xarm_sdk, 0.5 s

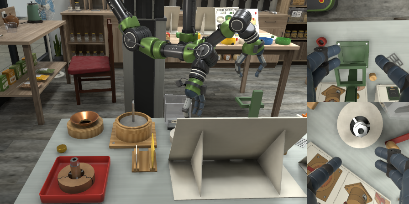R 532 174 877, 0 1 -100, -75 66 0, 52, tips 0 -35 145, 12 35 147, -12 35 146. L 345 454 982, 0 0 -100, 13 99 0, 55, tips 0 37 145, 12 -35 146, -12 -36 146. Base. Camera 1419 -36 1356, -90 6 -43, 6 100 1
right.set_servo_cartesian([532.1, 174.4, 877.2, 179.8, 0.5, -131.5])
right.set_gripper_position(353)
right.move_thumb(0.0, -34.7, 145.0)
right.move_index(11.5, 34.7, 146.9)
right.move_middle(-11.5, 34.7, 146.4)
left.set_servo_cartesian([344.6, 454.0, 982.3, 180.0, 0.0, 172.7])
left.set_gripper_position(371)
left.move_thumb(0.0, 36.8, 145.3)
left.move_index(11.5, -35.4, 146.5)
left.move_middle(-11.5, -35.5, 146.5)
base.move(0.0, 0.0, 0.0)

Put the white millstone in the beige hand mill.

right.set_servo_cartesian([515.3, 161.9, 872.3, 179.7, 0.1, -150.6])
right.set_gripper_position(332)
right.move_thumb(0.0, -33.8, 145.0)
right.move_index(11.5, 33.0, 147.2)
right.move_middle(-11.5, 32.3, 146.5)
left.set_servo_cartesian([344.7, 454.0, 982.3, 179.9, 0.0, 172.7])
left.set_gripper_position(374)
left.move_thumb(0.0, 37.0, 145.3)
left.move_index(11.5, -35.8, 146.3)
left.move_middle(-11.5, -35.1, 146.5)
